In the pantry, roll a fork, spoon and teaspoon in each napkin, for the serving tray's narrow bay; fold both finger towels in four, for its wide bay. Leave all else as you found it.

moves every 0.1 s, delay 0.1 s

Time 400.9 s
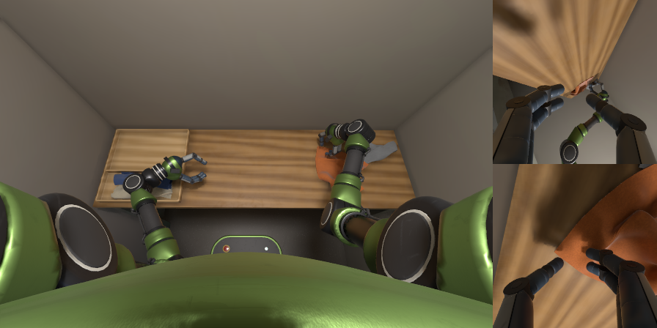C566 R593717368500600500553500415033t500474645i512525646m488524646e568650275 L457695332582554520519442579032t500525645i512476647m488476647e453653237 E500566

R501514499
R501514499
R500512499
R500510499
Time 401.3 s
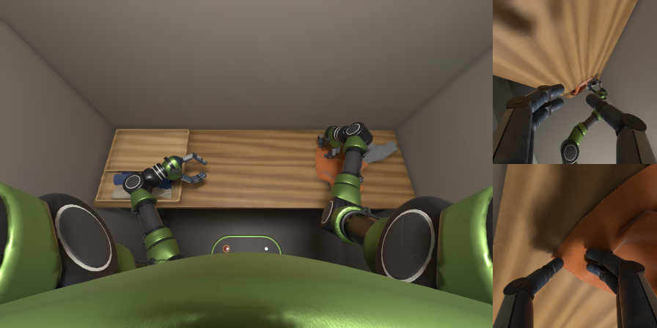C566 R594722367500600500553500415033t500474645i512525646m488524646e569649275 L457695332582554520519442579032t500525645i512476647m488476647e453653237 E500566

hold
hold
hold
hold
R500501499
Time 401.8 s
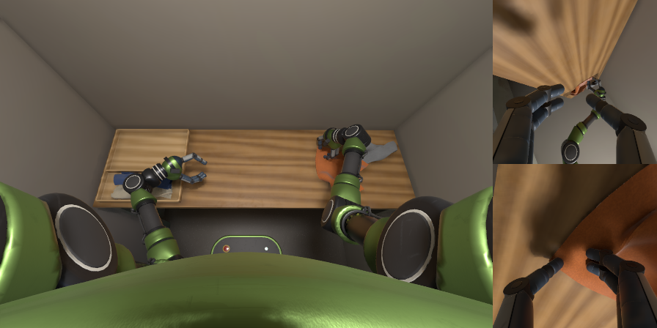C566 R594725368500600500553500415033t500474645i512524646m488524646e569649276 L457695332582554520519442579032t500525645i512476647m488476647e453653237 E500566

hold
R500502499
hold
Ri500500501m500501501
R500502499
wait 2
Rt500505500i500495500m500495500
hold
Ri500495500m500495500
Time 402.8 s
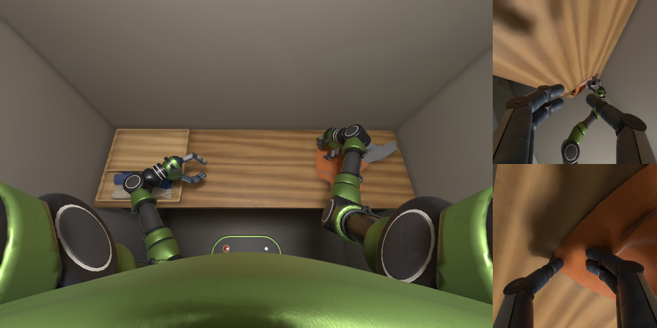C566 R594725368500600500553500415032t500475645i512524647m488524647e569649277 L458695332582554520519442579032t500525645i512476647m488476647e453653237 E500566

Rt500505500i500495500m500495500
Ri500495500m500495500
Rt500504500i500495500m500495500
Rt500505500i500495500m500495500
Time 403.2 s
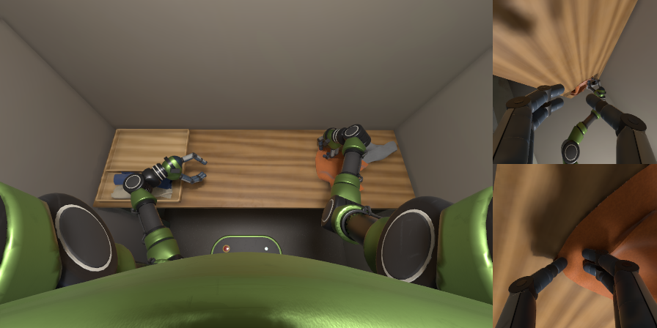C566 R594725368500600500553500415020t500481645i512518646m488518646e569649277 L457695333582554520519442579032t500525645i512476647m488476647e453654237 E500566

Ri500495500m500496500
Rt500505500i500496500m500496500
Rt500505500i500496500m500496500
Rt500505500i500496500m500496500
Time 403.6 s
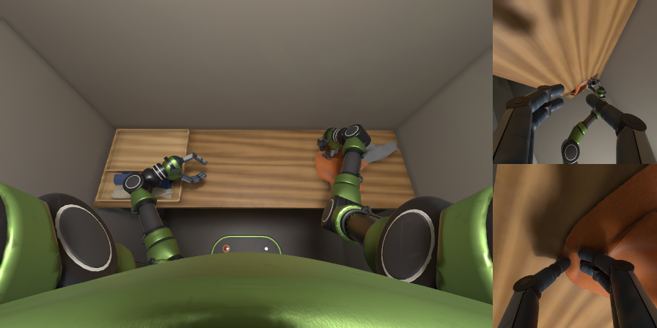C566 R594725368500600500553500415011t500486645i512513646m488514646e569649277 L457695332582554520519442579032t500525645i512476647m488476647e453654237 E500566

R499503499t500505500i500496500m500496500
Rt500505500i500496500m500496500
Rt500505500i500495500m500496500
Rt500501499m500495500
Rt500503499i500499500m500499500
Rt500507497i500496498m500496498
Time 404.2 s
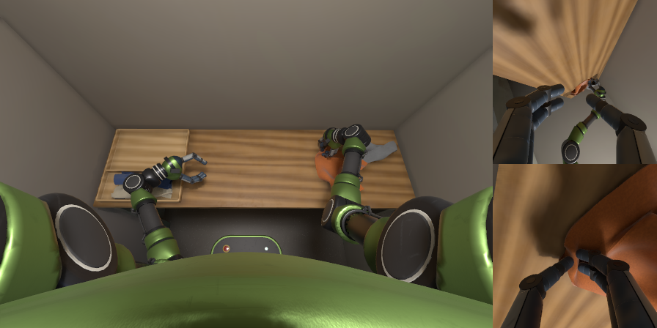C566 R594725368500600500553500415004t500490646i512510647m488511647e569649277 L458695333582554520519442579032t500525645i512476647m488476647e453654237 E500566

Rt500511496i500494497m500494497
Rt500513494i500491496m500491496
R500502499t500521489i500484493m500484493
R500501499t500528482i500478489m500478489
R500499499i500478489m500478489
R499497499i500478489
R499494499t500528483
R499491499
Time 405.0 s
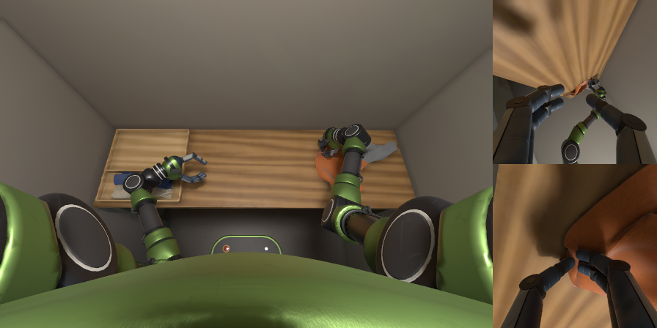C566 R594724368500600500553500415001t500492645i512510646m488510646e569649276 L457695332582554520519442579032t500525645i512476647m488476647e453653237 E500566

R500487499
R500484499
R499482498
R498479498
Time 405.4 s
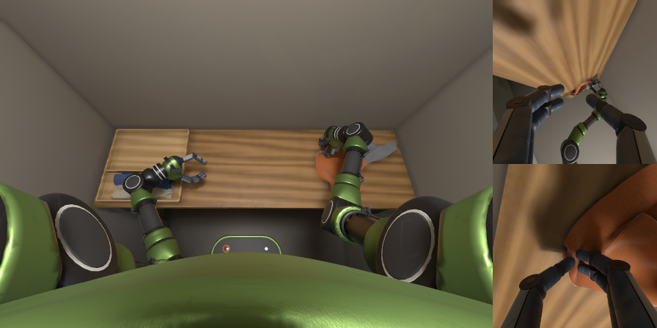C566 R594721368500600500553500415001t500492645i512510646m488510646e569649275 L457695332582554520519442579032t500525645i512476647m488476647e453653237 E500566

R496476497
R496473496
R496469496
R496466496
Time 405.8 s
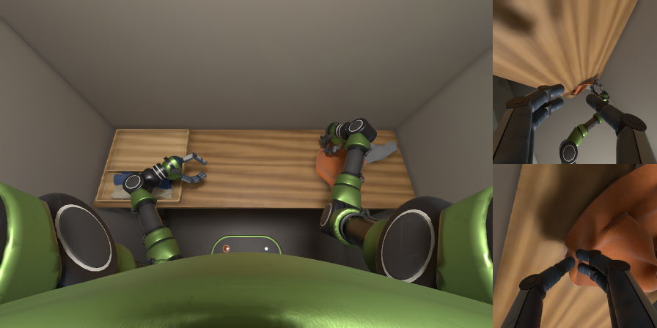C566 R593714367500600500553500415001t500492645i512510646m488510646e568650274 L457695332582554520519442579032t500525645i512476647m488476647e453653237 E500566

R496464496
R495464495
R495463495
R494462495
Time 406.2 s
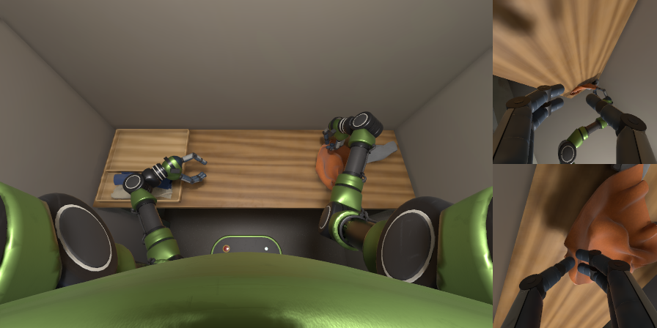C566 R591703366500600501553500415001t500492645i512510646m488510646e567651272 L457695332582554520519442579032t500525645i512476647m488476647e453653237 E500566

R494460496
R495460496
R496470497
hold
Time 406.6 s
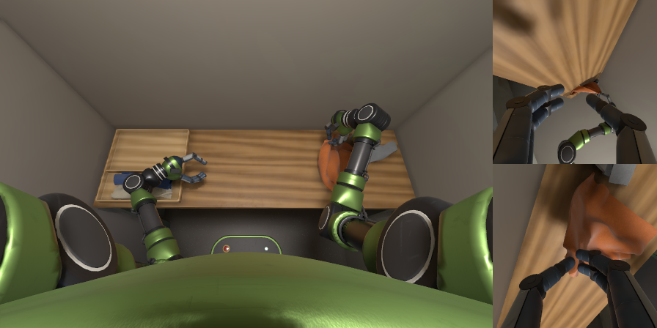C566 R590690365500600501553501415001t500492645i512510646m488510646e566651272 L457695332582554520519442579032t500525645i512476647m488476647e453653237 E500566

hold
R500498499
hold
hold
R498493497501500502500
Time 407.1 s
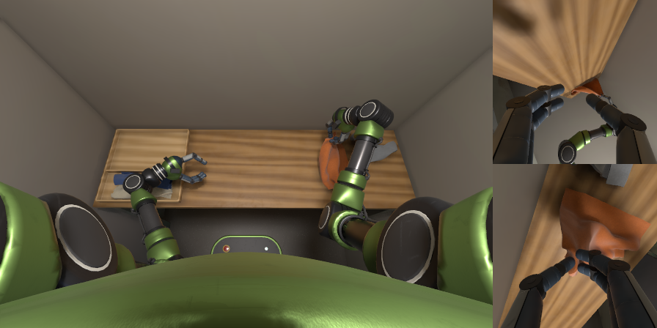C566 R589688365500600500553500415001t500492645i512510646m488510646e567651272 L457695332582554520519442579032t500525645i512476647m488476647e453653237 E500566

R495486496503499504500
R491476494506499507500
R489468493509499509500
R488463492510498511500
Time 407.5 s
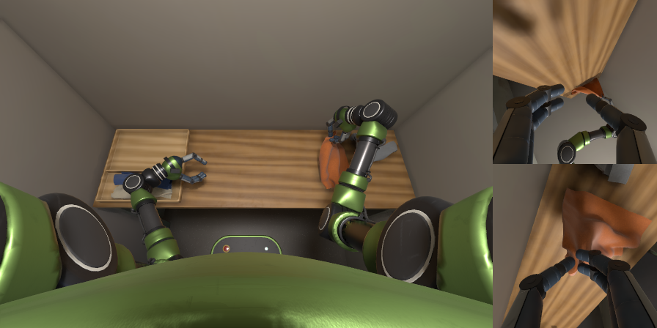C566 R588684364495600504553506416001t500492645i512509646m488510646e566651271 L457695332582554520519442579032t500525645i512476647m488476647e453653236 E500566

R487460492510498512500m500478490
R486459492510498512500
R485459492510498512500
R483460492511498512500
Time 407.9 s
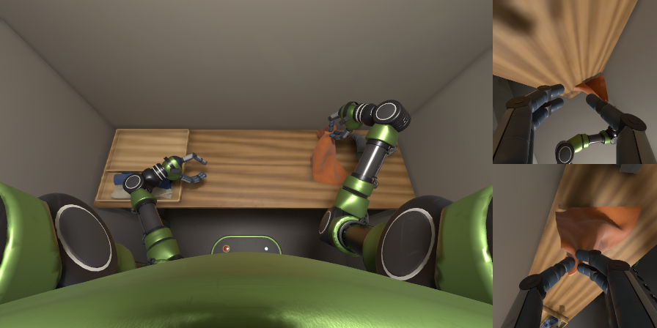C566 R584671362483597515553521418001t500492645i512509646m488510646e566652268 L457695332582554520519442579032t500525645i512476647m488476647e453653237 E500566

R480462492511498512500
R476465492511497512500
R473468492511497511500
R470471492510496510500
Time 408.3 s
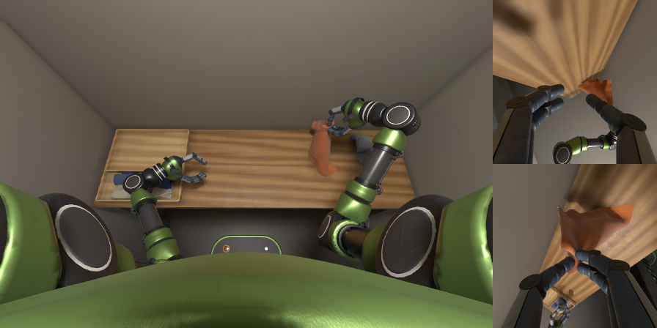C566 R577660360471592525551537423001t500492645i512509646m488510646e566652265 L457695332582554520519442579032t500525645i512476647m488476647e453653237 E500566

R468475492510496510500
R465479492510496509500
R464481492510496509500
R462481491510496509500
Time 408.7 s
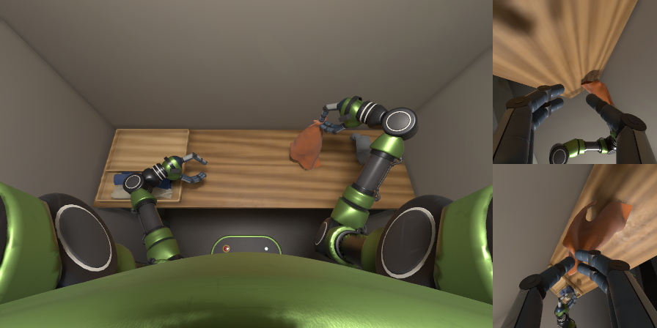C566 R567652358460586534550551430000t500492645i512509646m488510646e563653261 L457695332582554520519442579032t500525645i512476647m488476647e453653237 E500566

R461480491510496509500
R461480492510496508500
R461480492510496508500
R461479492510496508500
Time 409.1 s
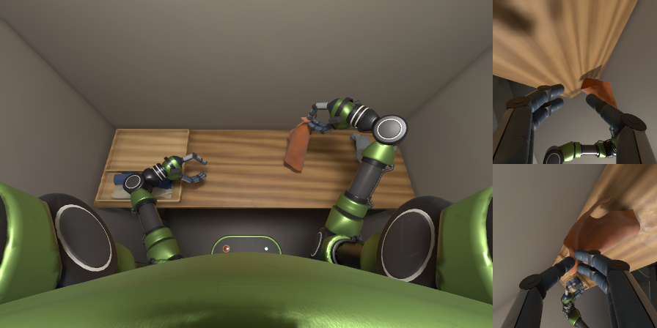C566 R555646356452578540548562438000t500492645i512508646m488510646e559654255 L457695332582554520519442579032t500525645i512476647m488476647e453653237 E500566

R461480492510496508500
R462480491510496508500
R462482491509495508500
R467484491508496508500
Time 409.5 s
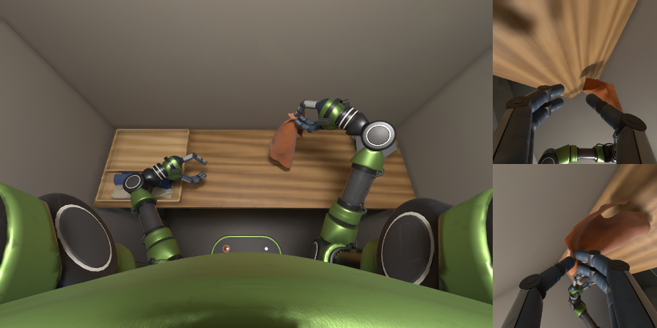C566 R542639354444569546545572447000t500492645i512508646m488509646e557654249 L457695332582554520519442579032t500525645i512476647m488476647e453653237 E500566

R474487493507497506500
R484492496
hold
R497498499501499501500
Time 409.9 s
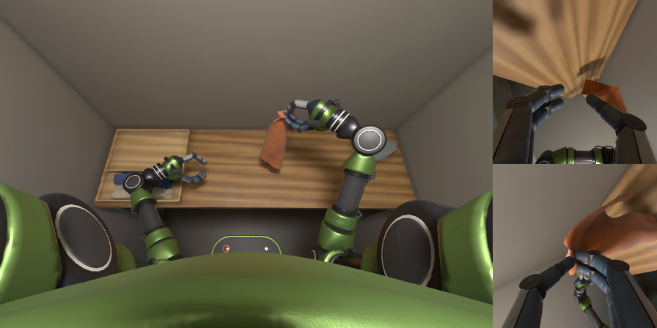C566 R534636353439562548542578453000t500492645i512508646m488509646e555654244 L457695332582554520519442579032t500525645i512476647m488476647e453653237 E500566

hold
R500499498
hold
hold
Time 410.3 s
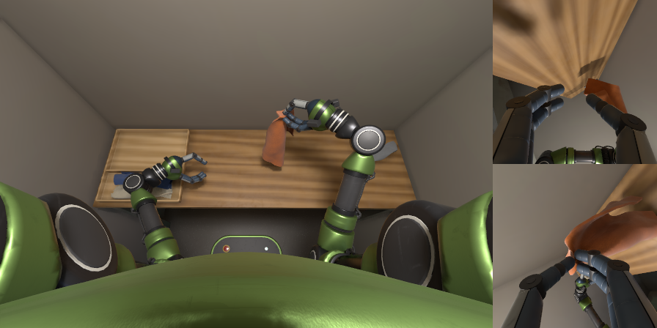C566 R534636353438562548542578453000t500492645i512508646m488509646e555654244 L457695333582554520519442579032t500525645i512476647m488476647e453654237 E500566

hold
hold
hold
hold
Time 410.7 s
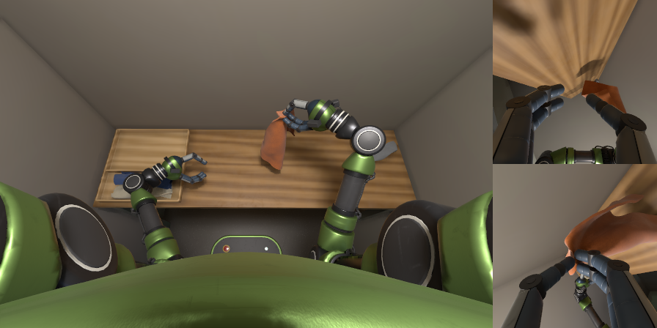C566 R534636353438562548542578454000t500492645i512508646m488509646e555654244 L457695332582554520519442579032t500525645i512476647m488476647e453653237 E500566

hold
hold
hold
hold
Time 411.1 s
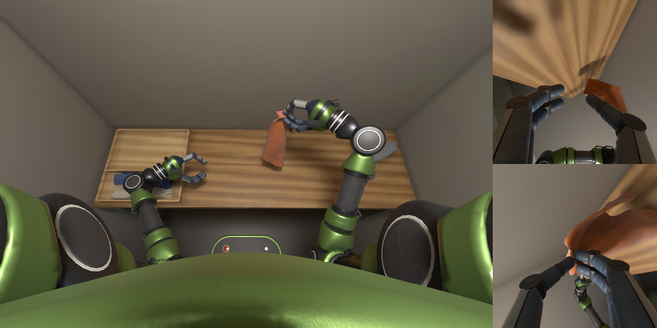C566 R534636353438562548542578454000t500492645i512508646m488509646e555654244 L457695332582554520519442579032t500525645i512476647m488476647e453653237 E500566

hold
hold
hold
hold
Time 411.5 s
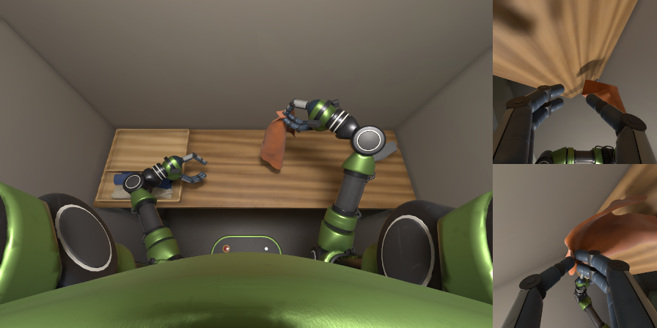C566 R534636353438562548542578453000t500492645i512508646m488509646e555654244 L457695332582554520519442579032t500525645i512476647m488476647e453653237 E500566

hold
hold
hold
hold
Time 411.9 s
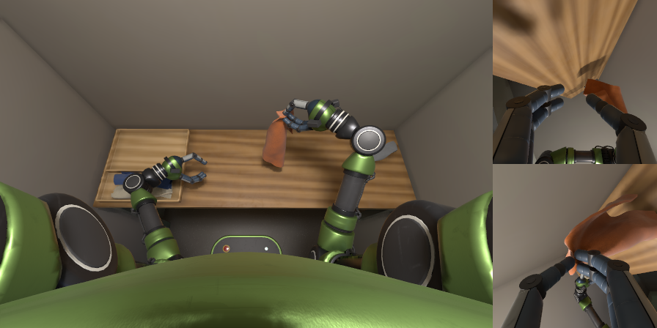C566 R534636353438562548542578454000t500492645i512508646m488509646e555654244 L457695332582554520519442579032t500525645i512476647m488476647e453653237 E500566

hold
hold
hold
hold
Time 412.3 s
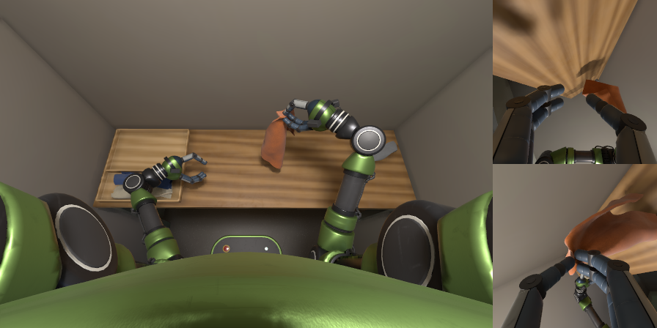C566 R534636353438562548542578454000t500492645i512508646m488509646e555654244 L457695332582554520519442579032t500525645i512476647m488476647e453653237 E500566

hold
hold
hold
hold
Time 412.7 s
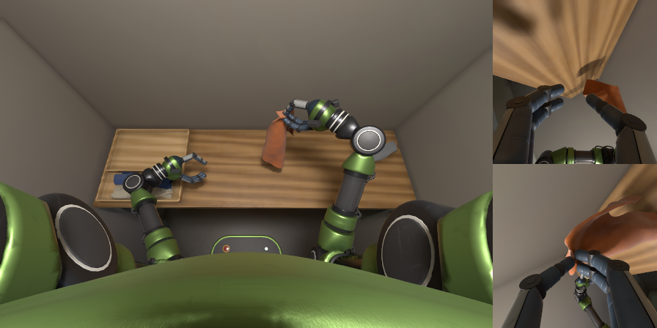C566 R534636353438562548542578454000t500492645i512508646m488509646e555654244 L457695332582554520519442579032t500525645i512476647m488476647e453653237 E500566

hold
hold
hold
hold
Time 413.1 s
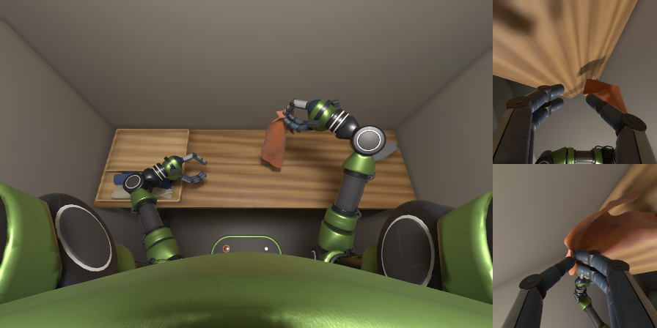C566 R534636353438562548542578454000t500492645i512508646m488509646e555654244 L457695332582554520519442579032t500525645i512476647m488476647e453653237 E500566

hold
hold
hold
hold
